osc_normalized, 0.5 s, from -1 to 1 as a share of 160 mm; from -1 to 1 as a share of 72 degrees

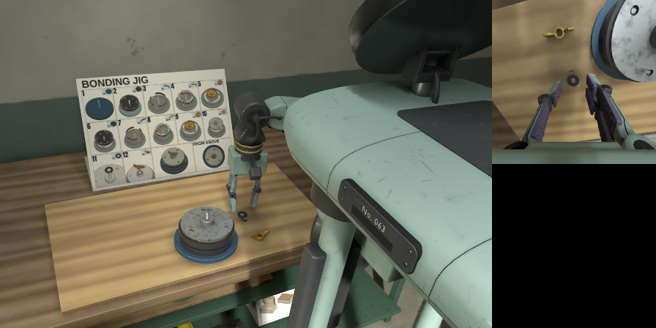R 543 66 67, 0 0 -100, 16 99 0, 42. Base. Camera -271 462 726, 77 -37 -52, -39 -92 8

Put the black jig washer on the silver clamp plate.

[0.005, -0.011, -0.139, 0.001, 0.003, 0.108, 0.30, 0.000, 0.000, 0.000]
